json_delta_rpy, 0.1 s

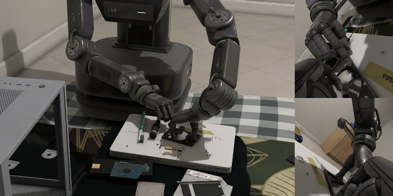R 511 262 222, 33 48 -81, 46 66 59, 0, tips 18 37 67, 14 42 105, 5 36 62, -8 34 56, -19 32 50. L 559 302 210, 5 -9 -100, 25 97 -7, 14, tips 14 -21 90, 14 -57 91, 6 -36 62, -8 -34 55, -18 -33 50. Camera 1714 485 891, -88 -22 -43, -25 97 2

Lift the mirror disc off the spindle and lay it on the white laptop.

{"left": {"rotation": {"roll": 0.6, "pitch": -0.1, "yaw": 0.0}, "grip": 0.15, "thumb": {"thumb_x": 0.0, "thumb_y": -2.1, "thumb_z": 0.1}}}
